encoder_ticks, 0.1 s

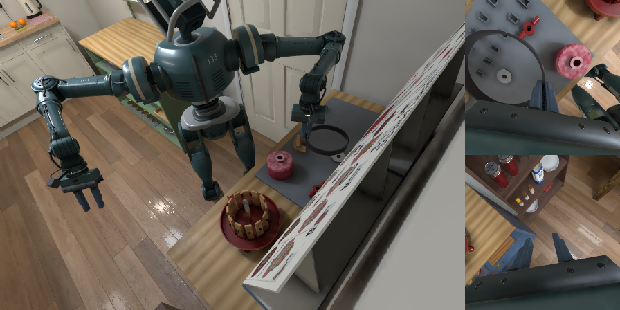R joints 42 104 -48 120 81 -54 33, 407 -469 1060, 49 -6 -87, -13 -99 0, 40. L joints 46 78 -46 128 83 -89 12, 360 316 1013, 10 -7 -99, -55 -83 0, 4. Torso joints 459. Base. Camera 924 -15 1701, -64 5 -76, 26 95 -16
2520,3237,1502,3409,2970,1438,2420,40,2576,2940,1525,3500,2989,1038,2185,4,459,0,0,2048

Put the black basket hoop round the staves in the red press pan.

2520,3238,1501,3409,2971,1439,2419,40,2651,2851,1498,3492,2983,980,2208,0,459,0,0,2048
